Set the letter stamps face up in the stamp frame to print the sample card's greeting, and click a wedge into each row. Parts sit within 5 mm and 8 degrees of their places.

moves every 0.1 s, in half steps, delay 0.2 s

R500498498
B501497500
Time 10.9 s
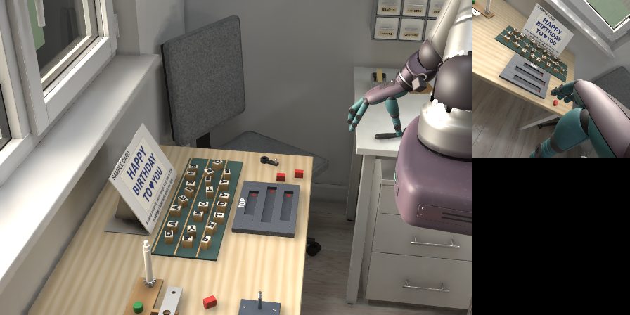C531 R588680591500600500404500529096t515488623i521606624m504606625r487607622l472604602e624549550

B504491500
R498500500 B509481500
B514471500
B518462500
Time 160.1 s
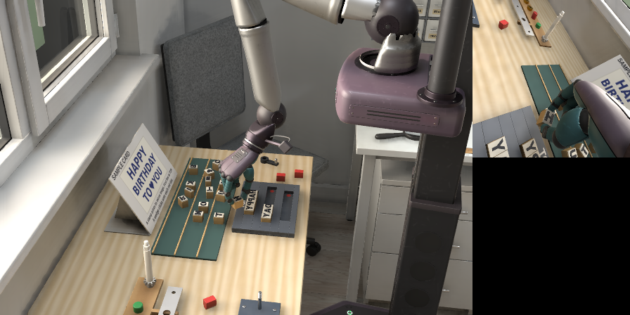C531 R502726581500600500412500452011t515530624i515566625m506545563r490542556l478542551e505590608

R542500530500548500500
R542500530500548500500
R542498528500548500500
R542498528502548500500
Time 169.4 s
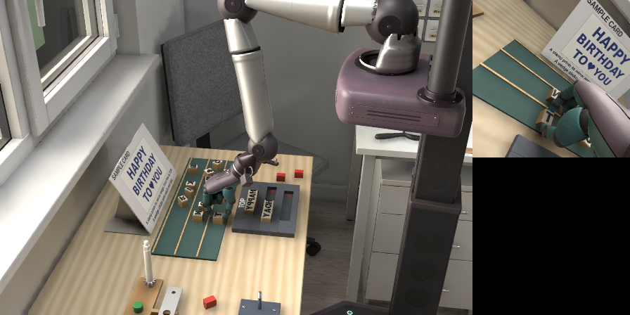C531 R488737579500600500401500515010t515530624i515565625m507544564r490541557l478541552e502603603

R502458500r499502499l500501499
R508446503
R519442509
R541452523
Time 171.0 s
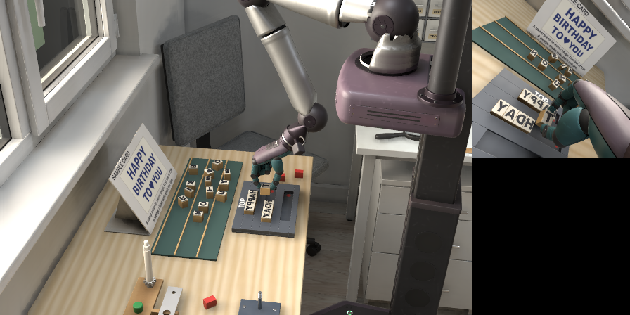C531 R522729599500600500401500515011t515530624i515565625m507545563r490543556l478542550e512603625

R504532503
R502520502
hold
R502504500
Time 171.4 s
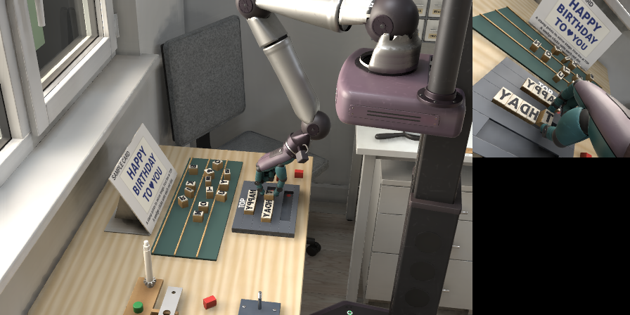C531 R523735600500600500401500515011t515530624i515565625m507545563r490543556l478542550e512609625

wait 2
R504500501
hold
R506500499
R504500499
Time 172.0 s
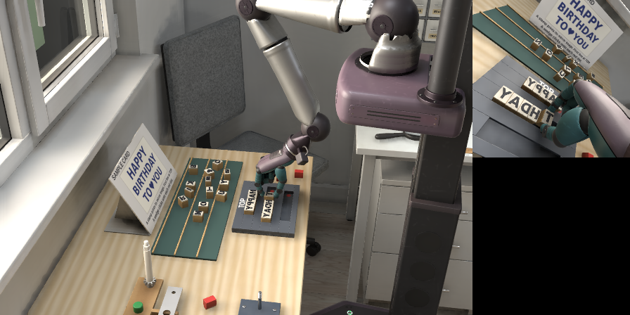C531 R523735600500600500401500515011t515530624i515565625m507545563r490543556l478542550e512610625

R504502499
hold
R502506498
R502506498
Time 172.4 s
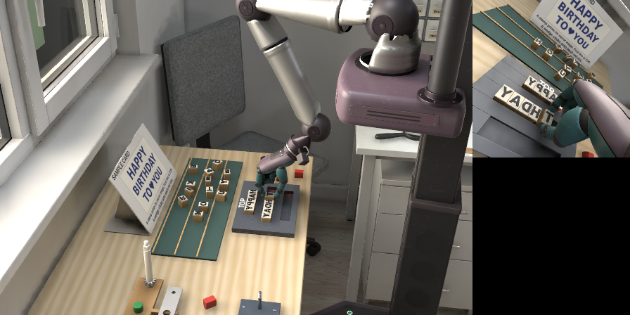C531 R523736600500600500401500515011t515530624i515565625m507545563r490543556l478542550e513611625

R501508496
R501508496
hold
R502506498
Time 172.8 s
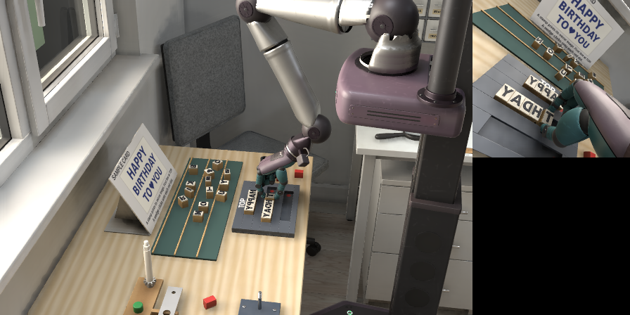C531 R523737600500600500401500515010t515530624i515565625m507545563r490543556l478542550e512612625

hold
R502502498
hold
hold
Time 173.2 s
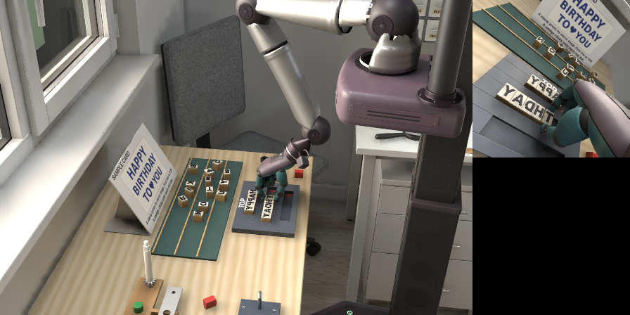C531 R523738599500600500401500515010t515530624i515565625m507545563r490543556l478542550e512613625

hold
R502500500
Rt501512497i502489497
Rt500504499i500496499
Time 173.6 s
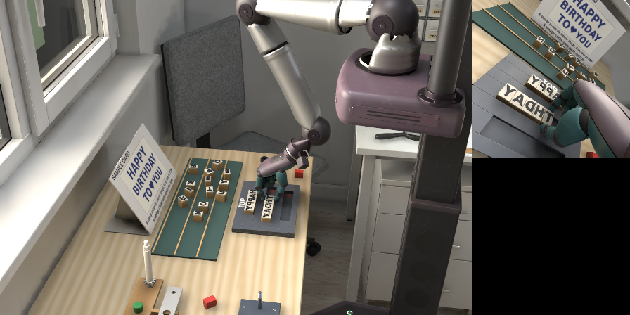C531 R523738599500600500401500515010t515530624i515565625m507545563r490543556l478542550e512613625

R500500500t500499500i500501500
Rt500497500i500503500
R500500500t500495500i500504500
hold
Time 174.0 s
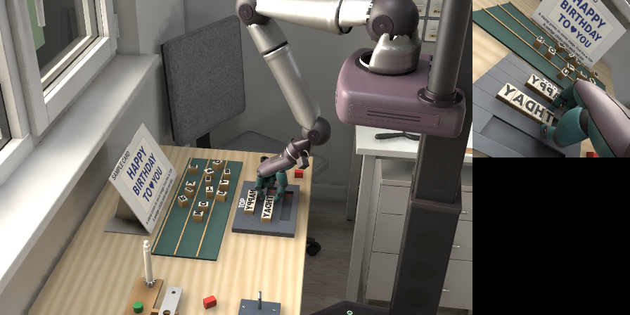C531 R523738599500600500401500515013t515528625i515567626m507545563r490543556l478542550e512613625

Rt500497500m500499502r500499502l500499501
Rm500499506r500498504l500499503
Rm500498507l501498506
Rm499499507r500499506l501499504
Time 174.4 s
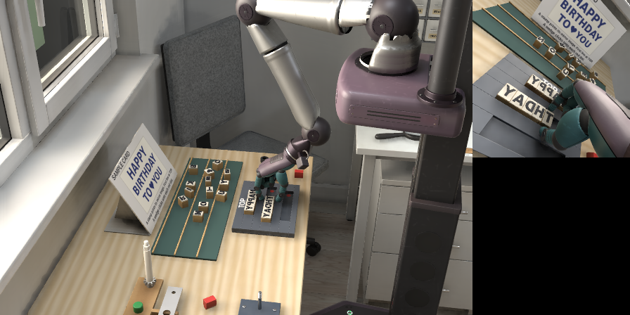C531 R523738599500600500401500515018t515524624i515570626m507544565r490542557l478541552e512613625

Ri500499500m499500503
Rm500500502r500500504l500500502
Rm500500502
Rr500500502
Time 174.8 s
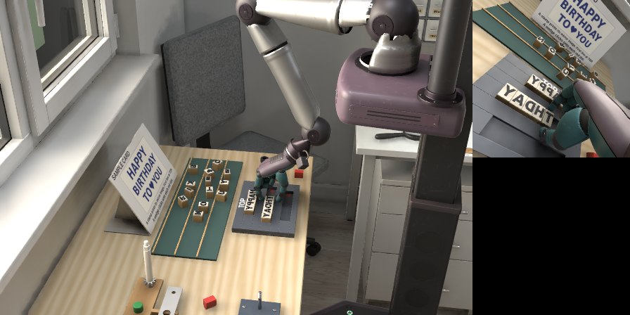C531 R523738599500600500401500515018t515524624i515570626m506543571r490541564l478540556e512613625

Rm500500502r500500502l500500502
R502498500m500501502
R502490498
R502480498l501500501
R500466498
R496456499500498500500l501499501
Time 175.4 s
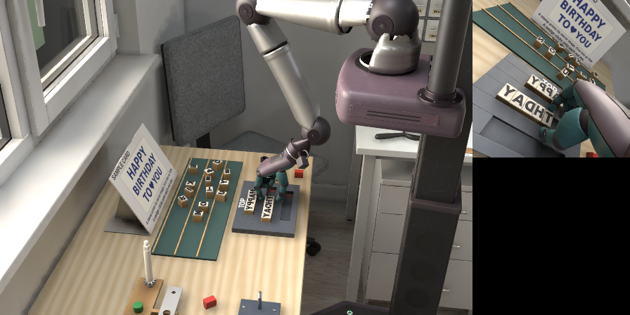C531 R523737599500600500401500515018t515524624i515570626m506543574r490541566l478540559e512612625

R482454499500494500500
R465460500500486500500
R456474498500474500500
R455486500500464500500
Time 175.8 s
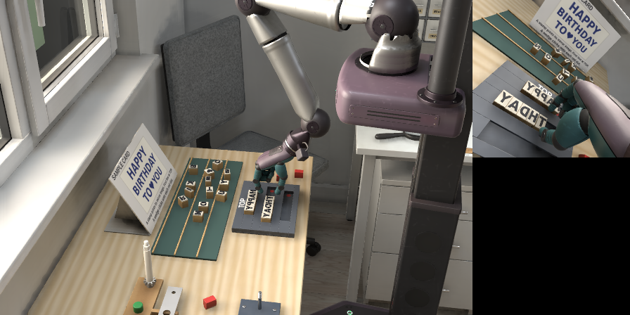C531 R521731599500600500401500512018t515524624i515570626m506543574r490541566l479539560e511604624

R459494501500456500500
R462496499500452500500
R463498502500450500500
R461498501500448500500
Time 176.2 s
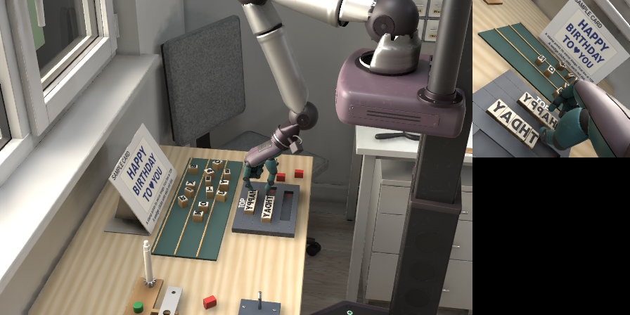C531 R514729599500600500400500491018t515524624i515570626m506543574r490541566l479539560e510597621

R461498501500448500500
R461498501498448500500
R461498501498448500500
R461498503500450500500
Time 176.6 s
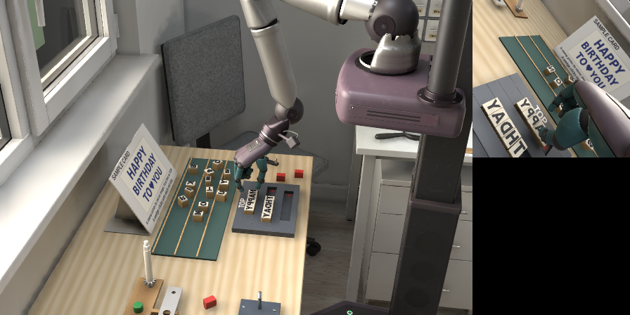C531 R507729599500600500407500464018t515524624i515570626m506543574r490541566l479539560e510593619

R461500503500450500500
R461500501500450500500
R461500501500448500500
R462498499500448500500
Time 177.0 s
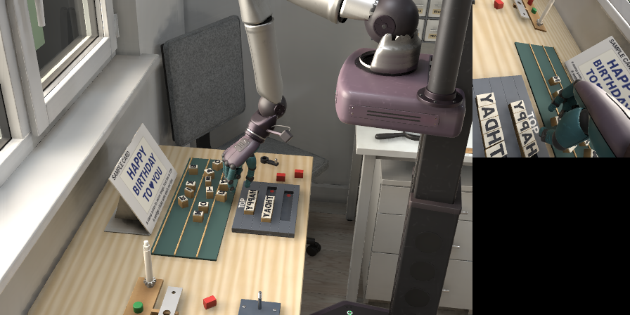C531 R501729599500600500420500439018t515524624i515570626m506543574r490541566l479539560e510590618

R462498499500448500500
R462498499500450500500
R464500500500450500500
R464500500500450500500
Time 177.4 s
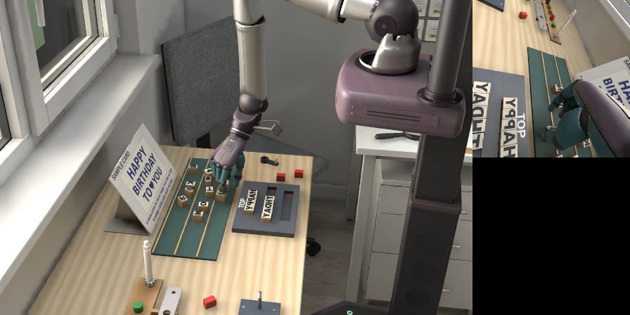C531 R494729599500600500440500420018t515524624i515570626m506543574r490541566l479539560e508590614

R464500500500448500500
R463498502500448500500
R461498501500448500500
R462500499500450500500
